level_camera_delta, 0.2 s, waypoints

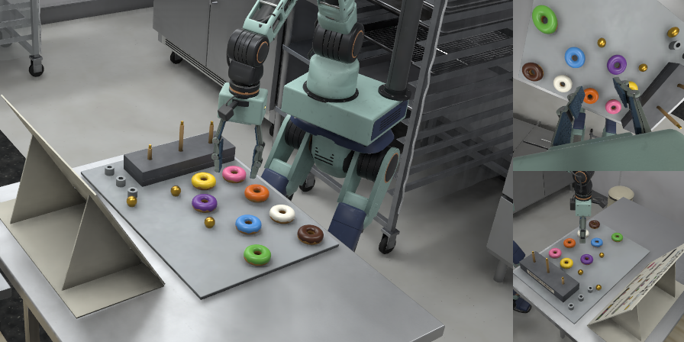R 48 976 1608, 0 100 0, -98 0 18, 67. Base. Camera 1098, 5 52 85, 100 -9 0

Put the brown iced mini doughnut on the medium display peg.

R542505473500499500509 B500500500
